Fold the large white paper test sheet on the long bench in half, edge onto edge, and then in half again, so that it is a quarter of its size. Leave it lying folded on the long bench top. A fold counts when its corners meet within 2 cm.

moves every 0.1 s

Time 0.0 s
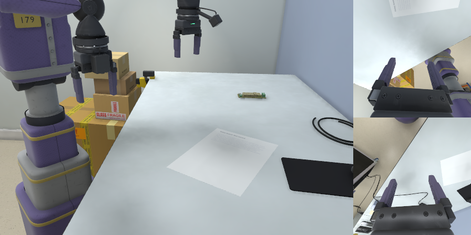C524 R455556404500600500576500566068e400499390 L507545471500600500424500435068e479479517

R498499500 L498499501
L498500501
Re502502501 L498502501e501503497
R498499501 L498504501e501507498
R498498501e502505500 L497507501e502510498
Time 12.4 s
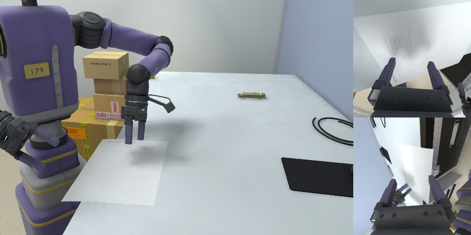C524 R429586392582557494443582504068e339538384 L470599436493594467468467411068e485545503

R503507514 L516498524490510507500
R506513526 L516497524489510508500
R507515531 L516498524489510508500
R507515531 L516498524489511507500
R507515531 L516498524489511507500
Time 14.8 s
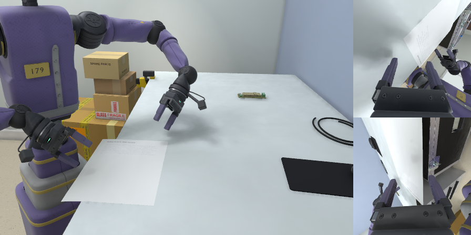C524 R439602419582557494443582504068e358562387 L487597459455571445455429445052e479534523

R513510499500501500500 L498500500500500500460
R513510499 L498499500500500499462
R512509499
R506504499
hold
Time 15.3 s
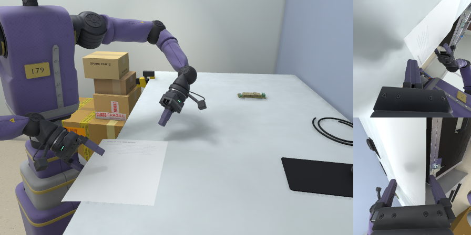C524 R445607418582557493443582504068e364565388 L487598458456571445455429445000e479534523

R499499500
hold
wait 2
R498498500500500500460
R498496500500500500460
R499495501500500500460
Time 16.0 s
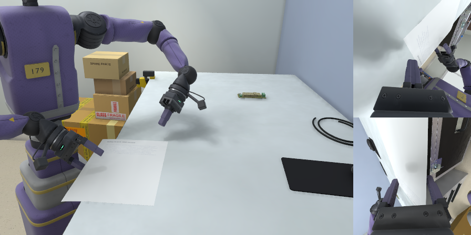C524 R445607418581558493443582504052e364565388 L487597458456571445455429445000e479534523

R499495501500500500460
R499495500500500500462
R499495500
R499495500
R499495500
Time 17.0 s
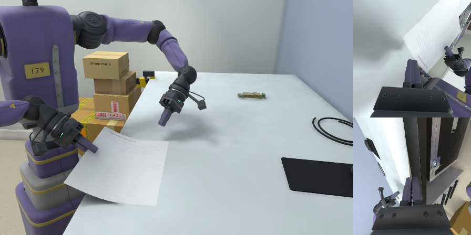C524 R446597418575566494434575505002e369558383 L487598458456571445455429445000e479534523

R498473501502499518500
R497472501502500519500
R496471501501500519500
R495470502501499518500
R494469502501499518500
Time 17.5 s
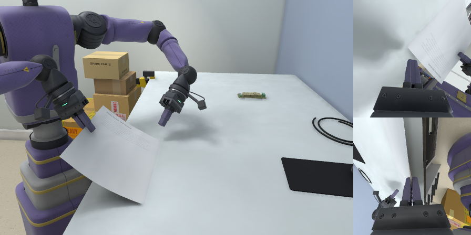C524 R444582418549587496413549506002e383541379 L487598458456571445455429445000e479534523

R494469501501500518500
R493468501502500519500
R492467501502500519500
R492469501501500518500
R490473501501500518500
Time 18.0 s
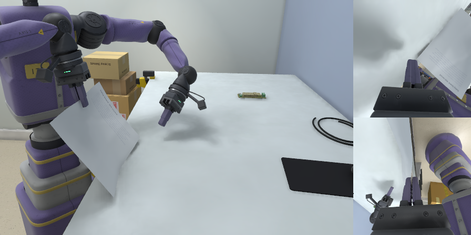C524 R441565418516599498402516507002e393526381 L487598458456571445455429445000e479534523

R488478501502500517500
R491487501501500510500
R496496501500500504500
hold
hold
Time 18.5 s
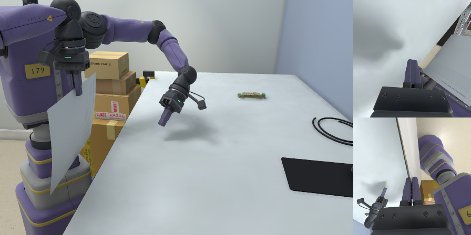C524 R438559419499600500400499507002e396522383 L487597458456571445455429445000e479534523

hold
hold
hold
hold
hold
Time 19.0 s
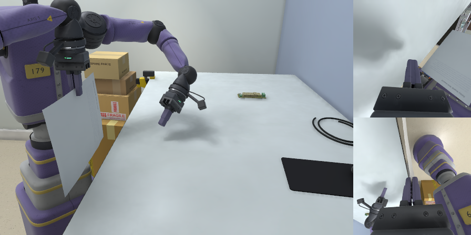C524 R438559419500600500400500507002e396522383 L487597458456571445455429445000e479534523

hold
hold
hold
hold
hold
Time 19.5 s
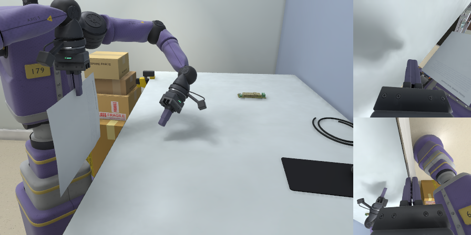C524 R438559419500600500400500507002e396522383 L487597458456571445455429445000e479534523

hold
hold
R499501500
R502512500
R506523500
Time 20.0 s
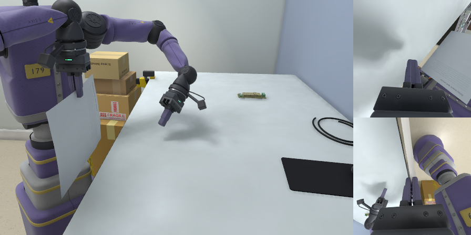C524 R439562419499600500400499507002e397524383 L487597458456571445455429445000e479534523

R515522499
R523516498500500499500
R531511498500500497500
R537508498500500496500
R538507498499500494500
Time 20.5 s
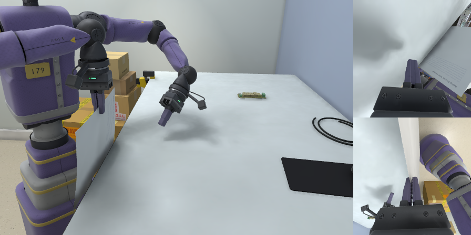C524 R453571418501600500400501507002e405529389 L487597458456571445455429445000e479534523

R538508498499500491500
R537509497499500489500
R536511497499500488500
R533513498499500488500
R529514498499500488500e508506510 L496499499499500501500
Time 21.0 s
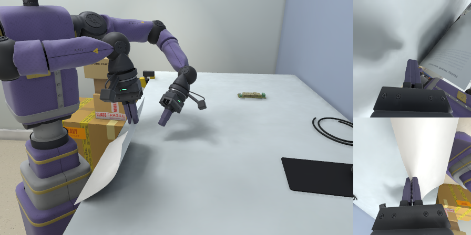C524 R474577416518598499402518507002e413533396 L487598458456571445455429445000e479534523

R526515498499500488500e507508509 L483502496497500503500
R522514499499500489500 L469504492495500504500
R512509500500500493500 L464505489494500505500
R503502500 L467506487494500505500
L474508485496500503500
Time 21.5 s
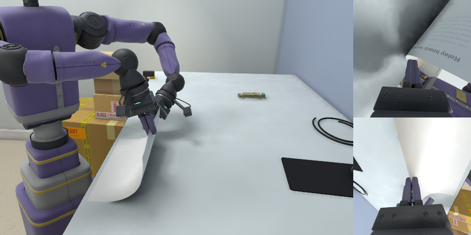C524 R484584415532595498405532506002e415536399 L473600453451562439461422452000e478536523

L482511485498500502500
L489513487
L494513491
L497508496
hold
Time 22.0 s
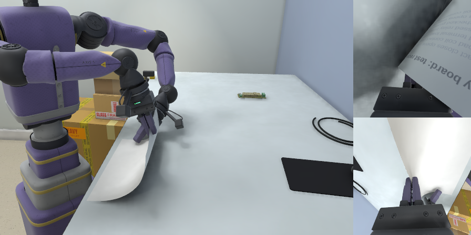C524 R484583415532595498405532506002e415536399 L468606448449560438462420454000e480542519

hold
hold
hold
R491499500499501492500
R483499500498502485500
R479499501499501484500
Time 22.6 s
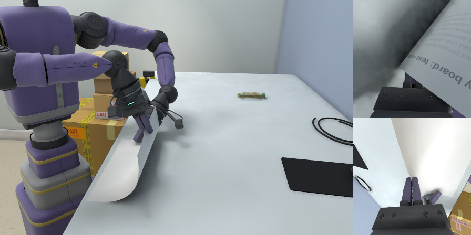C524 R480583415543590495410543507002e409537393 L468606448449560438462420454000e480542519

R480500502499501484500
R481501501499501484500
R481503501499500484500
R482506502499500483500
R483508502499500483500
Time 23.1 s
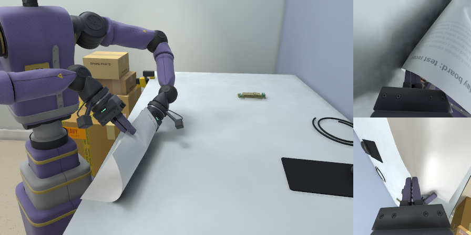C524 R470585416568573493427568507002e395545384 L468606448450560438462420454000e480542519

R484509502498500484500
R485511502498500484500
R485512501499500483500
R485513501499500484500
R486515501498500485500
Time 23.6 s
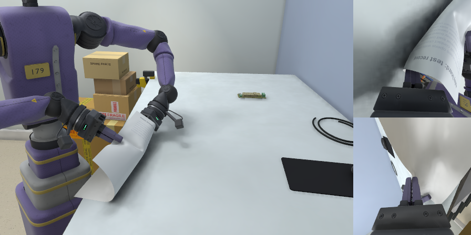C524 R462591417587549491451587505002e379559385 L468606448450560438462420454000e480542519

R488517502498500486500
R489518501499500488500
R491518501499500491500
R495516501499500495500
R497514500
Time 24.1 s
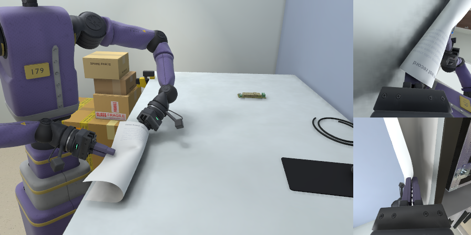C524 R458601418594531491469595503002e368570392 L468606448450560438462420454000e480542519

R498514500e501503504
R498512500 L500501502
R498507500 L505499507
R499502500 L510498514
L514496516501500499500
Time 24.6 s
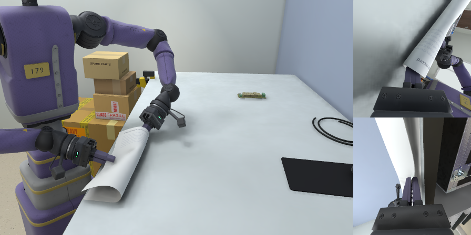C524 R458606418595531491470595503002e368572394 L470606451450560438462420453000e479541520

L515494514502500498500
L518491510504500496500
L521489508506500495500
L523488506508500493500
L524487504509500492500
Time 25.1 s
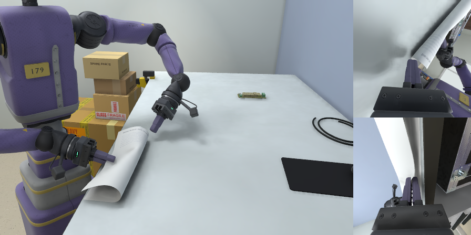C524 R457606418595531491470595503002e368572394 L482601456455569444456428446000e479536522

L515491502506499495500
hold
hold
hold
L499496500504494499540
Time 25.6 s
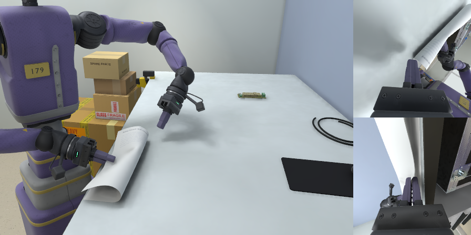C524 R457606418595531491470595503002e368572394 L486599457458574447453433442000e479535522

L500493500508488497540
L500492500509485496540
L500492500509485496540
L500491500508485497537
L500491500508484497500
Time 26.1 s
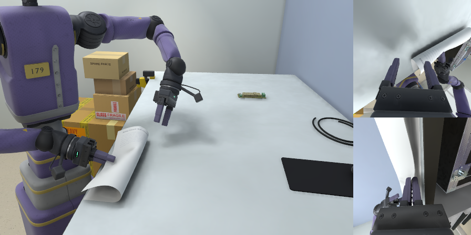C524 R457606418595531491470595503002e368572394 L487595457477584451468446422059e477530526

L500492500509484497500
L500492499509485496500
L496493495510487497500
L493495489511489497500
L488497479513492497500
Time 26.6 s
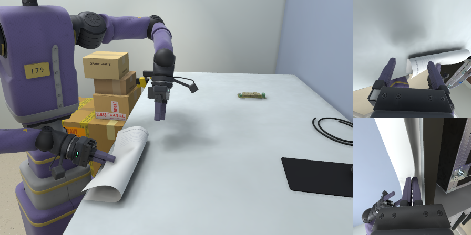C524 R457606418595531490470595503002e368572394 L486591454494593464487464408067e478531524

L482499469515496497500e522528455
L478501463517498498500
L477502461517499498500
L479506466514500498500
L485511474511501498500
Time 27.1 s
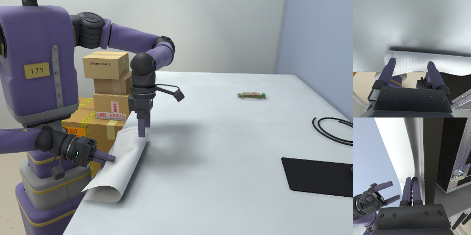C524 R457606417595531491470595503002e368572394 L476593435500600493491493401067e487545493

L493518484507501499500
L501522493503500500500
L506524498
L508523500
L508519500
